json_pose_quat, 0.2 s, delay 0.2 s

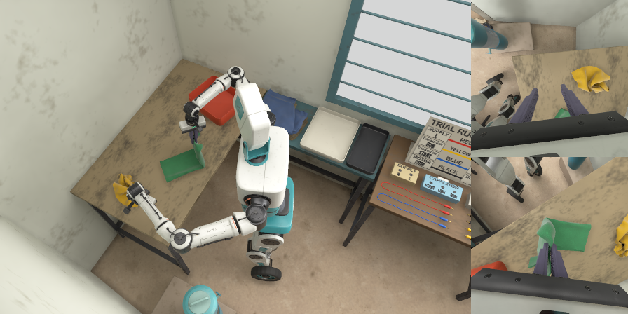R 429 -252 1003, 8 5 -100, 87 48 10, 8. L 590 145 992, 9 -15 -98, 94 -31 13, 60. Base. Camera 9 781 2596, 10 -51 -85, -99 -12 -4
{"right": {"position": [0.429, -0.252, 1.003], "rotation": [0.024, 0.507, 0.860, 0.042], "gripper": 0.008}, "left": {"position": [0.590, 0.145, 0.992], "rotation": [0.088, 0.808, 0.583, -0.006], "gripper": 0.060}, "base": [0.000, 0.000, 0.000]}

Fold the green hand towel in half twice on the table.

{"right": {"position": [0.475, -0.228, 0.988], "rotation": [0.005, 0.506, 0.862, 0.005], "gripper": 0.007}, "left": {"position": [0.590, 0.145, 0.991]}}
